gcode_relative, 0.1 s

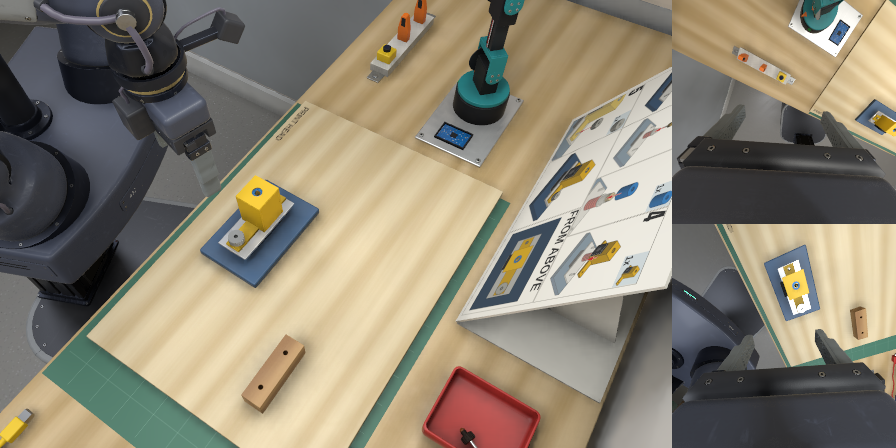R 342 -150 951, 1 0 -100, 78 -63 0, 88. L 512 252 1021, 0 0 -100, 0 -100 0, 110. Base. Camera 604 -531 1459, -12 53 -84, 98 19 -2

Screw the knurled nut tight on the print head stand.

T1 G91 G1 X-13.4 Y6.6 Z2.9 A0.0 B-0.1 C4.0 S109.8
